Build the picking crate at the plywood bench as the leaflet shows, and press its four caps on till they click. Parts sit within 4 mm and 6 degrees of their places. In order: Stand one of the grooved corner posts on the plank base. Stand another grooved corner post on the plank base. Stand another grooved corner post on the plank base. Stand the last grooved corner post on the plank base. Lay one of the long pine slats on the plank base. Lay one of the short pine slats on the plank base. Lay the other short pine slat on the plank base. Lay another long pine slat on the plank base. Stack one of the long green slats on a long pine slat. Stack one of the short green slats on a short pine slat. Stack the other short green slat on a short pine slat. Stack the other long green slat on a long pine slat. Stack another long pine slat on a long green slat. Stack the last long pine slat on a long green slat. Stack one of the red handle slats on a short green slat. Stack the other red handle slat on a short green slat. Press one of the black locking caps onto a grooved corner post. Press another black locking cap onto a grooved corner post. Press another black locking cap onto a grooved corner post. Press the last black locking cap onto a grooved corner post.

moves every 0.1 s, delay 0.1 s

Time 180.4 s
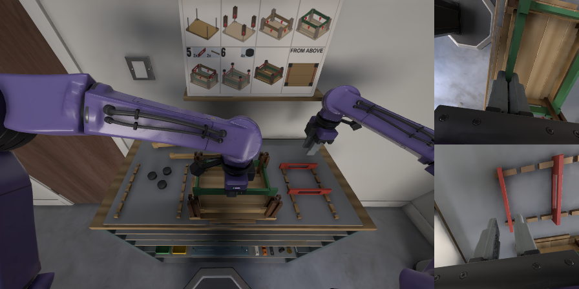C547 R586618347501600500500500400026e619565270 L508610299499600500501500600007e431526282

L501511499
L501509499
hold
hold
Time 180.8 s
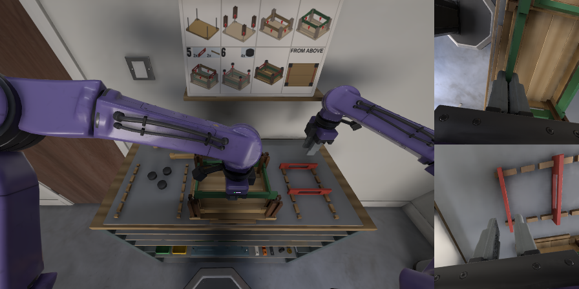C547 R586618347501600500500500400026e619565270 L508613298500600500501500600007e432527283

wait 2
L499501500
L499502500
L499504500
L499505500
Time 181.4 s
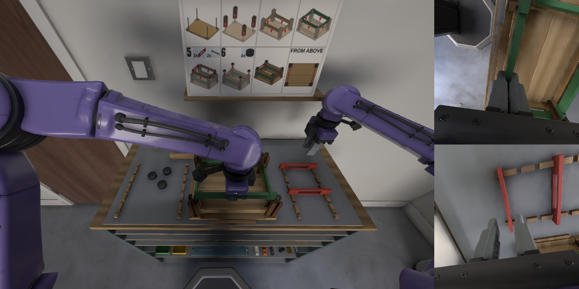C547 R586618347501600500500500400026e619565270 L508614298500600500501500600007e432528283

L499506500
L500506499
L500507500
L500508500
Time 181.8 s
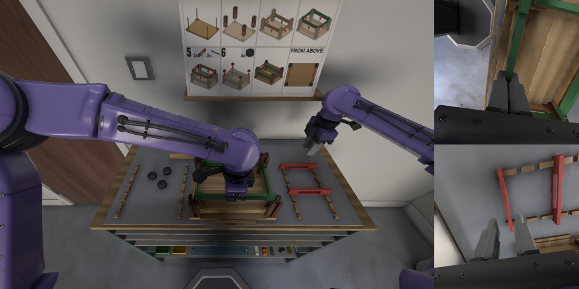C547 R586618347501600500500500400026e619565270 L508616298499600500501500600007e432528283

L500506500
hold
hold
hold
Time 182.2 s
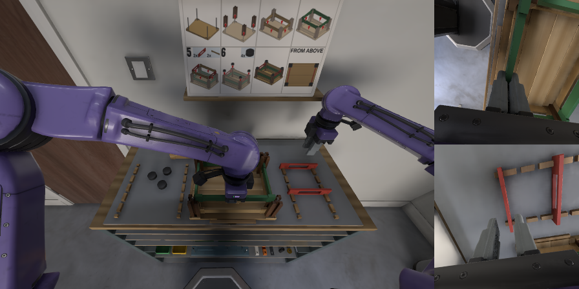C547 R586618347501600500500500400026e619565270 L508618298499600500501500600007e433529284

L500502500
L500505500
L499510500
L499515500
L500520500
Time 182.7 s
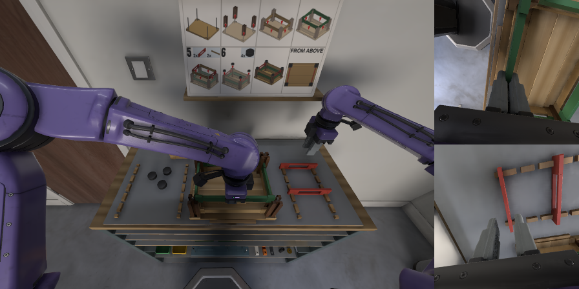C547 R586618347501600500500500400026e619565270 L508620298500600500501500600007e433529285

L500524500e505511509
L500525500
L500523500
L500519500
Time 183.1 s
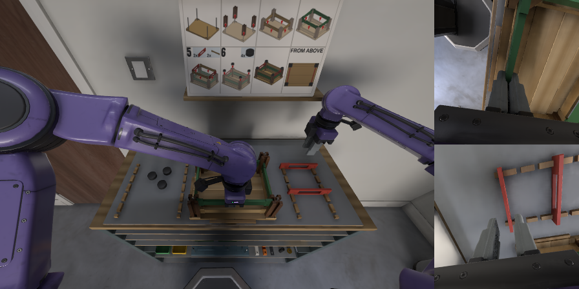C547 R586618347501600500500500400026e619565270 L508627298499600500501500600007e436533287

L500514499
L500510500
L500507500
L500504500
